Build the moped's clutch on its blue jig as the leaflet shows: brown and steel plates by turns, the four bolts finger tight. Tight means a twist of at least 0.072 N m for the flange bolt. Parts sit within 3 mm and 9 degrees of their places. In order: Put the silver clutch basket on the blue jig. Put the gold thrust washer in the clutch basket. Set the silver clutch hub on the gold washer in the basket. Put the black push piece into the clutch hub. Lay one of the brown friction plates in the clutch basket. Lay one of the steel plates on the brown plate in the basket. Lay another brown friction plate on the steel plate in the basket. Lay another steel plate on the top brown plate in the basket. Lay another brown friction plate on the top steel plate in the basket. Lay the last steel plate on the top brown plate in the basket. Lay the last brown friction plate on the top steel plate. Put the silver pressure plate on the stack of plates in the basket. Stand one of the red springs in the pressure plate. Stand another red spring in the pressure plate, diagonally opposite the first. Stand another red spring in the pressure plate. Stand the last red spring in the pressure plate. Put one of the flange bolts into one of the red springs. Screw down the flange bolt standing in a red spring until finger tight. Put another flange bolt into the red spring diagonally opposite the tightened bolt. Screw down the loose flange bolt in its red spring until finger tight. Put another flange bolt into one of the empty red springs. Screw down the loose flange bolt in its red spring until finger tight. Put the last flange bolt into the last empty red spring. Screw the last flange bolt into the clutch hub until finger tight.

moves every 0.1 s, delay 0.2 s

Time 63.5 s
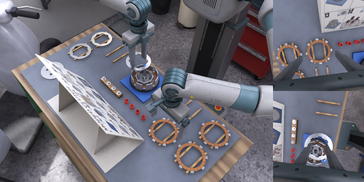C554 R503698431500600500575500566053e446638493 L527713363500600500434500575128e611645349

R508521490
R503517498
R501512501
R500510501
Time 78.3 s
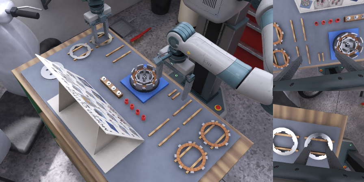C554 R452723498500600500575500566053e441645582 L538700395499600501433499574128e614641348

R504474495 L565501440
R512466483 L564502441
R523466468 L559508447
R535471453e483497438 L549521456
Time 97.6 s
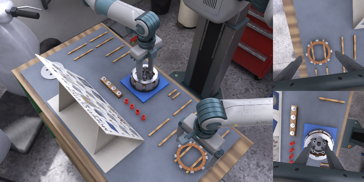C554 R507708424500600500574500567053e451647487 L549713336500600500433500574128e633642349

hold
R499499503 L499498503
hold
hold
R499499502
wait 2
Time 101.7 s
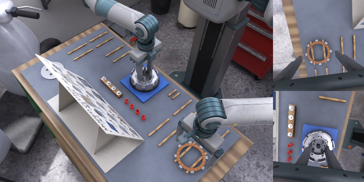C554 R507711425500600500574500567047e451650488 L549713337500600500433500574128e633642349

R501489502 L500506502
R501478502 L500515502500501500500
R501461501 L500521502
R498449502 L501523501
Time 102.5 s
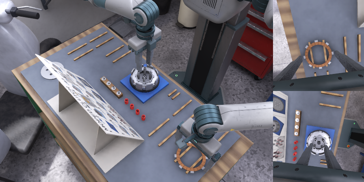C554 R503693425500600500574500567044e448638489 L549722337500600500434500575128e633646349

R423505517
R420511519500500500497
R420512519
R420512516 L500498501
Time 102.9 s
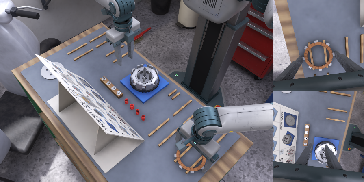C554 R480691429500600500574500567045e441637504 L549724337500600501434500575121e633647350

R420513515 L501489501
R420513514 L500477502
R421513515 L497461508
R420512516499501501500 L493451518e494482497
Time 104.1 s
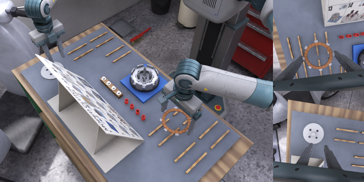C554 R404706443501600500575499567045e435640523 L532705371500600499433500575121e614641348

R490517503 L464491582
L465491581e426500519
L466491579
L466492576
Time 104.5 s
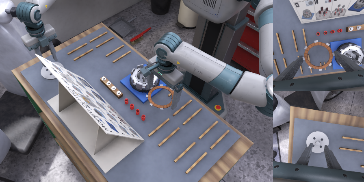C554 R398712445501600500575500567045e436642522 L520702397500600500433500575121e592642352

L469494568
L474498557
L483504540
L491510523
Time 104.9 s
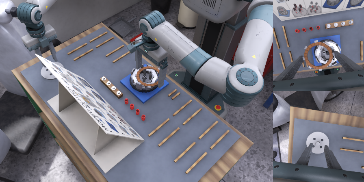C554 R398712445500600500575500567045e436642522 L509701419500600500433500575121e570642361

L497513510
L500513503
L501511501
L501510500
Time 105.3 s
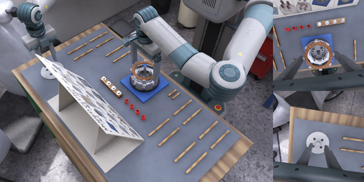C554 R398712445500600500575500567045e436642522 L507704425500600500433500575121e565645364

hold
L501503500
hold
hold
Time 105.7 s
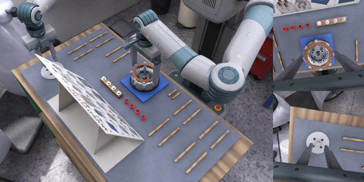C554 R398712445500600500575500566045e436642522 L506707425500600500433500575121e565647364

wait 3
R503499499 L502500499500499500500
L503500499
hold
hold
R502498500
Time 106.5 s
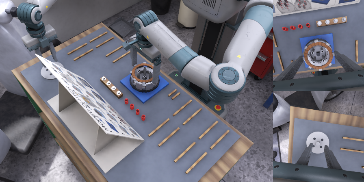C554 R398712444500600500575500566045e436642522 L507707425500600500433500574121e565647364

L501499500
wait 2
L501500500500501500500
L501502500
L501504500
L501505500
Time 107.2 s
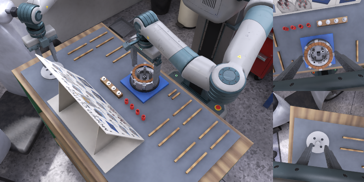C554 R398712444500600500575500566045e436642522 L507708425500600500433500574121e565647364

L501504501
L502503501
L502502501
L502502500
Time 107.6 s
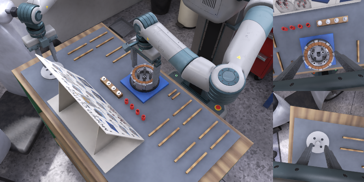C554 R398712444500600500575500566045e436642522 L507709425500600500433500575121e566648364

L501502500
L501502500
L501503500
L501504501
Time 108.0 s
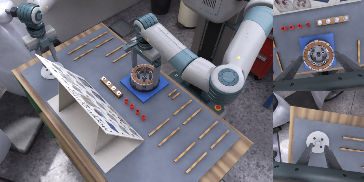C554 R398712444500600500575500566045e436642522 L507710425500600500433500575121e566649364

L501504500
L501504500
L501503500
L501502501
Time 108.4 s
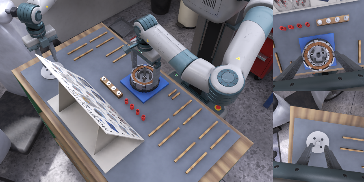C554 R398712444500600500575500566045e436642522 L507712425500600500434500575121e566650364

L501502501
hold
hold
hold
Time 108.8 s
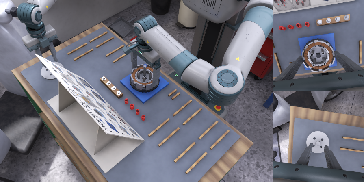C554 R398712444500600500575500566045e436642522 L507713425500600500433500575121e566650365

L501500500500500501507
hold
hold
L501499500
R501499500 L501498500
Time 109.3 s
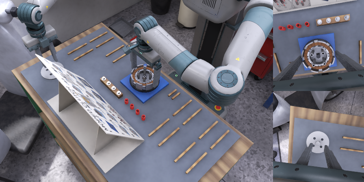C554 R398712444500600500575500566045e436642522 L507713425500600500433500575128e566650364

R500506500 L501490500
R498514500 L501479499
R498521500 L502467492500503500500
R498523500 L503460482500507500500
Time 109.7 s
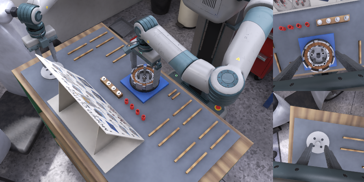C554 R398714444500600500575500566045e436643521 L507711425500600500433500575128e566649364

R500522500 L505466462500516499500
R501520500 L507477443500524500460
R502514500 L509489427500530500460e546485476
R502508500500499500460 L510494420500533500460e549488477
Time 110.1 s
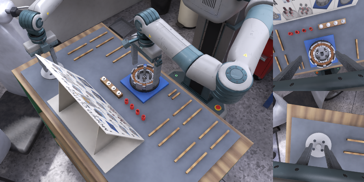C554 R397721444500600500575500566045e437647520 L507700415500600500445500583107e571642360

R501502500500500500460 L510496418500534500460
R501499500500500500461 L510497419500534500463
L509500426499532500500
R501498501 L507505435499528500500
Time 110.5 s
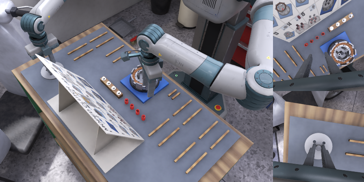C554 R397723444500600500575500567021e437648520 L510699389500600501479499598036e587638353

R501490500 L505512454499520500500
R501479501 L504517473
R508467508 L503515488499505501500
R520460517 L502509496
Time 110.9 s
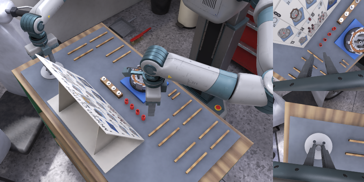C554 R397721444500600500575500567020e437647520 L512702372501600501504499600036e595639351

R539462523
R558467522
R572476510
R579481496
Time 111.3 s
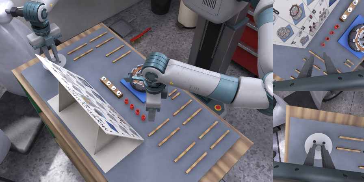C554 R407710449499600499575501567020e434642531 L512704371500600500506500600036e596641351

R582485484
R583486478
R583486476
R583486477
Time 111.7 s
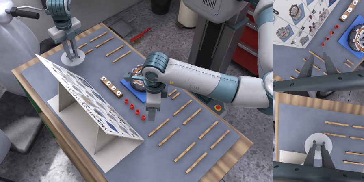C554 R432705446499600499575501567020e434641532 L512704371500600500506500600036e596641351

R583486477
R585486478
R585487478
R584487478e514496449
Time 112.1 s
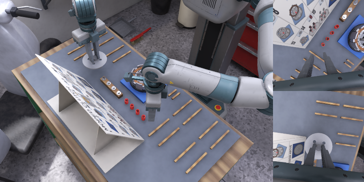C554 R458701439500600500575500567020e436641521 L512704371500600500506500600036e596641351

R582488478
R581488478
R578488479
R573489480
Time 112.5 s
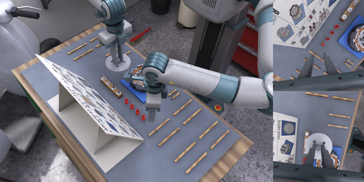C554 R484697432500600500575500567020e441640504 L512704371500600500506500600036e596640351

R558496484
R541507489
R523513495
R510514499
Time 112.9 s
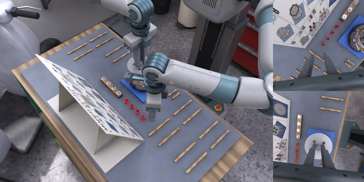C554 R505695426500600500575500567020e449639488 L513704370500600500506500600036e596640351

R503511500
R501510501
R500507501
hold
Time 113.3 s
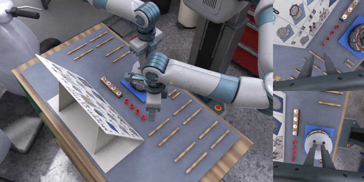C554 R507700425500600500575500567020e450643487 L512704371500600500506500600036e596640351

hold
hold
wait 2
R500499502 L500499502
R499499503 L499499503
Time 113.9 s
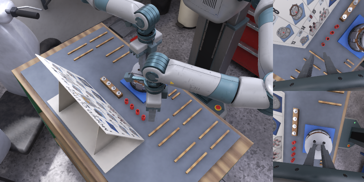C554 R507701425500600500575500567020e450643487 L513704371500600500506500600036e596640351

hold
hold
hold
hold
hold
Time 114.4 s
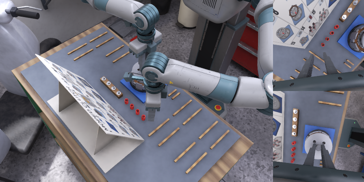C554 R507701425500600500575500567020e450643487 L512704371500600500506500600036e595641351

R500499500
R500500500
R500502500
R500504501
R500504501
R500503501
R500502501
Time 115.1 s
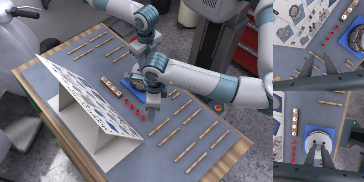C554 R507702425500600500574500567020e450644487 L512704371500600500506500600036e595641351

hold
R500501501
R500502501
R500504501
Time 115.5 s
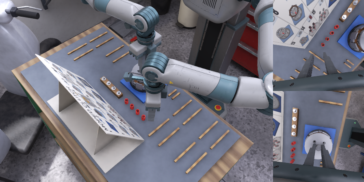C554 R507703425500600500575500567020e450645487 L512704371500600500506500600036e595641351

R501505501
R500506501
R500506501
R500506502
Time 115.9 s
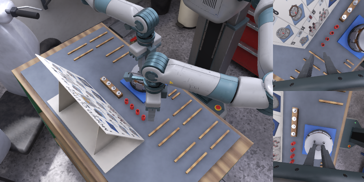C554 R507705425500600500575500567020e450646487 L512704371500600500506500600036e595641351

R501506502
R501506501
R500506501
R500506501
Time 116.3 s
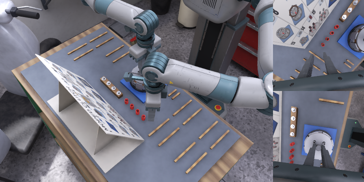C554 R507707425500600500575500567020e450647488 L512704371500600500506500600036e595641351

R500506501
hold
hold
hold
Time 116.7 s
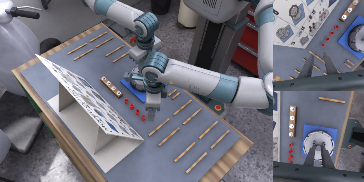C554 R507710425500600500575500567020e451649488 L512704371500600500506500600036e595641351

R500501501500500500514
R500501501500500500511
hold
hold
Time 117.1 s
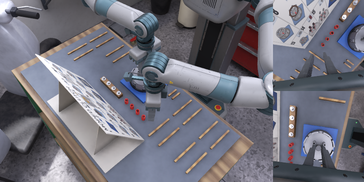C554 R507710425500600500575500567032e451649488 L512704371500600500506500600036e595641351

R500495502
R500484502
R498471503500499500500
R492457504500497500500
R483454506500491500500
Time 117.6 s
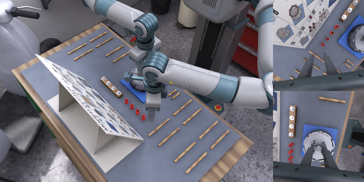C554 R507708425500600500575500567031e450647488 L512704371500600500506500600036e595641351

R470464509500478500500
R459479513500465500494
R449492515500456500500
R444499517500453500500
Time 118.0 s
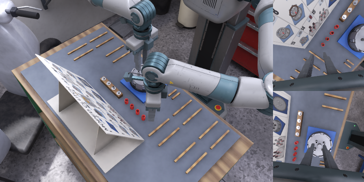C554 R501695426500600500564500576031e446639493 L512704371500600500506500600036e595641351

R441502519500452500500
R441503519500452500500 L498498504
R441503518500452501500 L493498510
R441503517500452501500 L485498520
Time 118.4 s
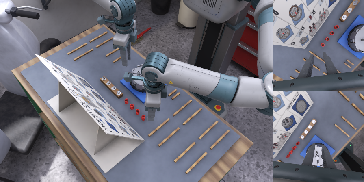C554 R483695431501600500518500598025e440638506 L512704371500600500506500600036e595641351

R441504517500452501500 L475499532
R444505516500454501500 L465500543
R452508514500459500500 L456500552e442501522
R463513511500467500500 L453502555
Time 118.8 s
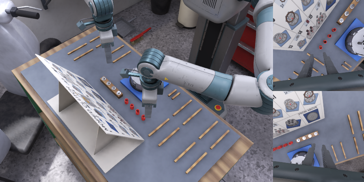C554 R464696436500600500465500594025e436638518 L507704377500600500506500600036e587641354

R477518507500479501500 L455506551
R488519504 L464512541500500500500
R496513502 L477517526
L489518513
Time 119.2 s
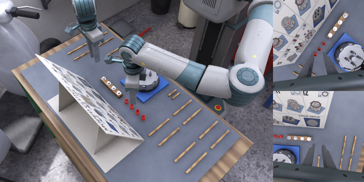C554 R452701439501600500436500577025e435640523 L492706394500600500506500600036e569642362

L496513505
hold
hold
hold
